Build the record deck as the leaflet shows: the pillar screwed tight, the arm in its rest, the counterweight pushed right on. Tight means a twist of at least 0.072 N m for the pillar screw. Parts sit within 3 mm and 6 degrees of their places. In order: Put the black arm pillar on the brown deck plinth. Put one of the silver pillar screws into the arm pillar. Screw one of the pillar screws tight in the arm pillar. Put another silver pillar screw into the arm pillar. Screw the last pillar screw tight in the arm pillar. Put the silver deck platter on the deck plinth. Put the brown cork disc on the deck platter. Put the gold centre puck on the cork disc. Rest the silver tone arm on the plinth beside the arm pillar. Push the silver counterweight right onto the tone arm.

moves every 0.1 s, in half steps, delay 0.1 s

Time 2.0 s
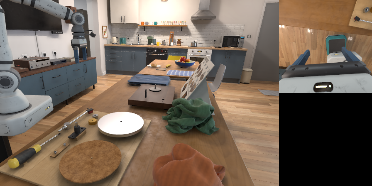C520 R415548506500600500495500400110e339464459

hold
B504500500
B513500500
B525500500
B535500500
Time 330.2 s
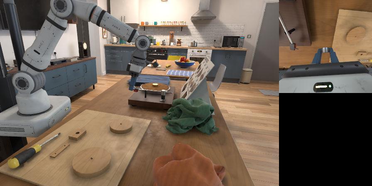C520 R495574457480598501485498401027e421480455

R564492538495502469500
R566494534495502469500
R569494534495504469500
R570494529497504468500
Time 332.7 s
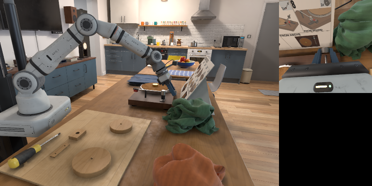C520 R554587474553584485474499403027e440498468

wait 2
R498500501
R497500502
R492500503
R491500501
R493500500
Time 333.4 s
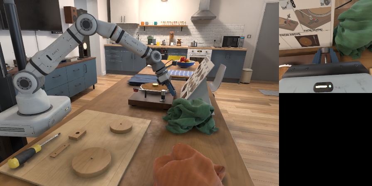C520 R553587474553584485474500403027e439498468

R496498501
R496498501
hold
hold
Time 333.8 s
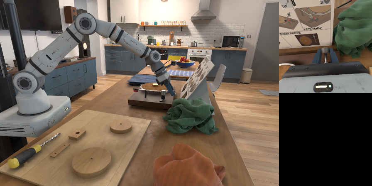C520 R552587475553584485474500403027e439497468

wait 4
R498500501
hold
R497500502
R496500501
R496500501
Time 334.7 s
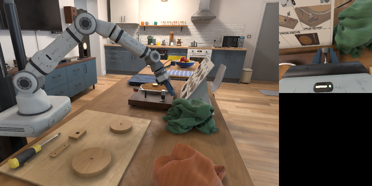C520 R552587475553584485474500403027e439497469

R496498501
R496498501
R497498502
R497500502
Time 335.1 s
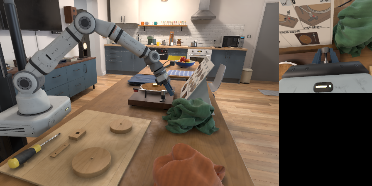C520 R551587475553584485474499403027e438496469

R494500502
hold
R493498500
R494498502
